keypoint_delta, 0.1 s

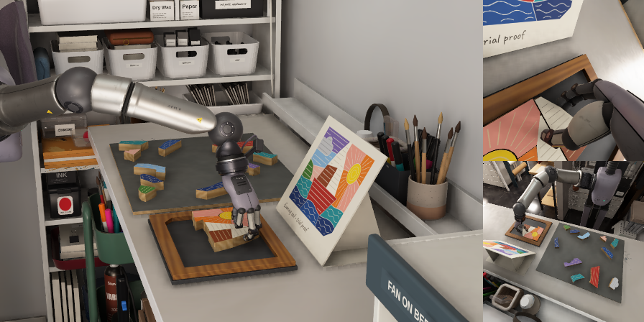R 4 637 1466, -13 95 27, 48 30 -83, 39, tips 13 14 105, 20 65 105, 6 65 105, -9 34 55. Base. Camera 675, 0 32 95, 100 0 0

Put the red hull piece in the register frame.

R501497499502502497498499504t500501500i500500500m500500500r500500500 B500500500
